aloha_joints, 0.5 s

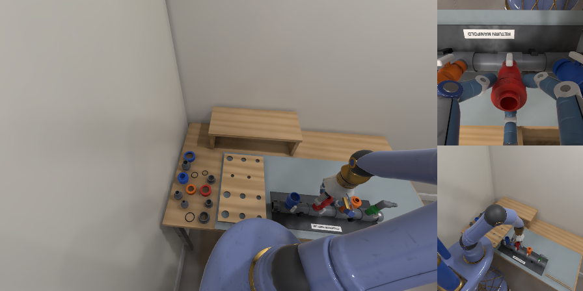R joints 79 32 47 130 -43 34 -59, 333 -213 157, 1 -1 -100, 50 87 0, 40, tips 0 -29 147, 23 14 146, -23 15 146. Torso joints 585. Base. Camera 15 158 842, 61 6 -79, 10 -100 0
[1.375, 0.552, 0.821, 2.272, -0.752, 0.596, -1.028, 0.28, 0.000, -0.029, 0.147, 0.023, 0.014, 0.146, -0.023, 0.015, 0.146, 0.585, 0.000, 0.000, 0.000]

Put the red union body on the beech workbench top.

[1.399, 0.532, 0.852, 2.265, -0.717, 0.621, -1.055, 0.17, 0.000, 0.001, 0.132, -0.009, -0.006, 0.125, 0.010, -0.007, 0.123, 0.585, 0.000, 0.000, 0.000]
